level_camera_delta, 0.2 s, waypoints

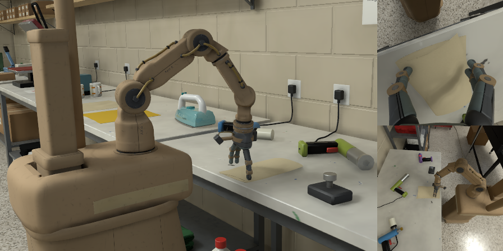R 146 421 1368, -4 98 17, -30 -18 94, 98, tips 0 -59 122, 10 55 123, -10 53 124. Camera 445, -1 20 98, 100 4 0

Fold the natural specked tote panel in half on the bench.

R495502493500482501484t500512501i500494500m500494500
